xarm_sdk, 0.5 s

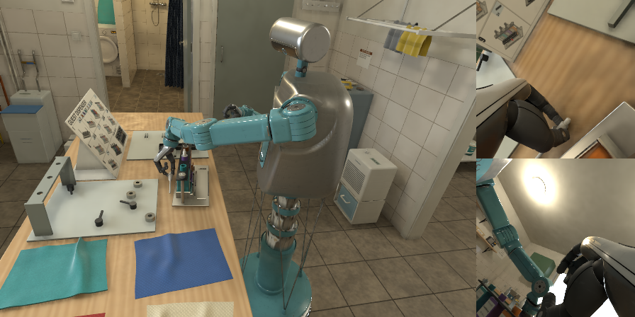R 332 -189 204, 40 84 -37, 16 33 93, 22, tips 17 21 106, 17 72 108, 6 44 74. L 527 28 19, -38 8 -92, -90 -25 35, 0, tips 15 -36 124, 16 -58 124, 7 -44 69. Base. Camera 143 1079 740, 7 -87 -49, -99 -13 8
right.set_servo_cartesian([332.0, -189.4, 203.9, 111.8, -0.1, 154.1])
right.set_gripper_position(196)
right.move_thumb(16.9, 20.9, 106.2)
right.move_index(16.7, 72.5, 108.0)
right.move_middle(6.3, 43.7, 74.1)
left.set_servo_cartesian([527.5, 28.5, 18.8, 159.1, 9.7, -77.9])
left.set_gripper_position(4)
left.move_thumb(15.3, -35.6, 123.8)
left.move_index(16.2, -58.0, 124.4)
left.move_middle(6.8, -44.0, 68.6)
base.move(0.0, 0.0, 0.0)

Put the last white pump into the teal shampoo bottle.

right.set_servo_cartesian([332.1, -189.4, 203.9, 111.8, -0.1, 154.1])
right.set_gripper_position(197)
right.move_thumb(16.8, 20.9, 106.2)
right.move_index(16.7, 72.5, 107.9)
right.move_middle(6.3, 43.7, 74.2)
left.set_servo_cartesian([529.6, 29.1, 29.8, 159.1, 9.7, -77.9])
left.set_gripper_position(0)
left.move_thumb(16.2, -46.9, 120.1)
left.move_index(17.9, -47.2, 120.6)
left.move_middle(6.8, -44.1, 64.2)
base.move(0.1, 0.1, 0.0)
